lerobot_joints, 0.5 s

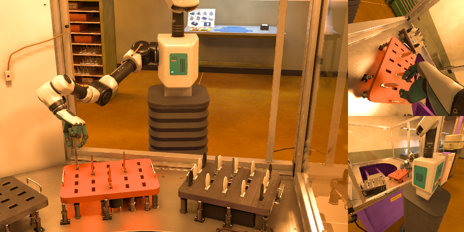R joints 55 35 60 63 -105 -91, 574 -428 206, 30 -4 -95, 14 99 0, 27, tips 15 26 124, 24 67 125, 7 67 125, -10 40 66, -21 39 59. Torso joints 460. Base. Camera 2081 -80 879, -94 2 -35, 3 100 0
{"j1.pos": 54.9, "j2.pos": 34.9, "j3.pos": 60.1, "j4.pos": 63.2, "j5.pos": -104.8, "j6.pos": -91.1, "grip.pos": 28, "thumb_x.pos": 14.9, "thumb_y.pos": 25.8, "thumb_z.pos": 124.1, "index_x.pos": 24.0, "index_y.pos": 67.5, "index_z.pos": 125.4, "middle_x.pos": 6.5, "middle_y.pos": 67.3, "middle_z.pos": 125.0, "ring_x.pos": -9.6, "ring_y.pos": 40.4, "ring_z.pos": 65.9, "little_x.pos": -20.9, "little_y.pos": 38.9, "little_z.pos": 59.4, "t1.pos": 460.2, "forward.pos": 0.0, "left.pos": 0.0, "turn_left.pos": 0.0}

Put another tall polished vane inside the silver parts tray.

{"j1.pos": 51.9, "j2.pos": 33.8, "j3.pos": 56.2, "j4.pos": 62.1, "j5.pos": -100.0, "j6.pos": -96.0, "grip.pos": 14, "thumb_x.pos": 15.0, "thumb_y.pos": 32.4, "thumb_z.pos": 124.1, "index_x.pos": 24.0, "index_y.pos": 59.1, "index_z.pos": 125.5, "middle_x.pos": 6.5, "middle_y.pos": 59.5, "middle_z.pos": 125.1, "ring_x.pos": -9.7, "ring_y.pos": 40.5, "ring_z.pos": 66.0, "little_x.pos": -20.6, "little_y.pos": 38.8, "little_z.pos": 59.4, "t1.pos": 460.2, "forward.pos": 0.0, "left.pos": 0.0, "turn_left.pos": 0.0}
